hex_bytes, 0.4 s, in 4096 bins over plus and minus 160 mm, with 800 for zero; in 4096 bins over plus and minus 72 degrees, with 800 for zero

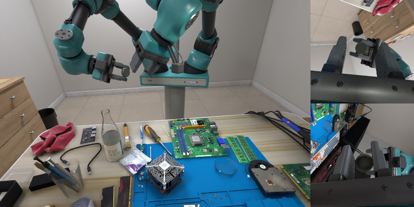R -121 185 568, 96 27 -8, 28 -82 50, 30. L -47 146 493, -58 79 21, -75 -41 -51, 50. Camera 1205, -2 49 87, 100 5 0

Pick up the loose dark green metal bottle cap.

68883488B6C76987D3FF17C98C08CB7D17CF7C3767
